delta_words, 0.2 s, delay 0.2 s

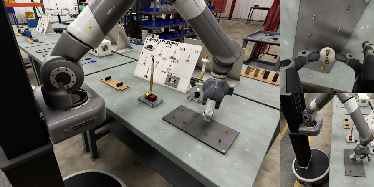R 315 442 596, 0 100 0, 45 0 89, 37, tips 0 -31 158, 30 101 174, 0 29 160, -30 96 176. Camera 504, 1 50 87, 100 -2 0

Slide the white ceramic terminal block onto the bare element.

R left 24 up 47 away 17 cw 2 close 14t500503498i500500500m500494498r500500500
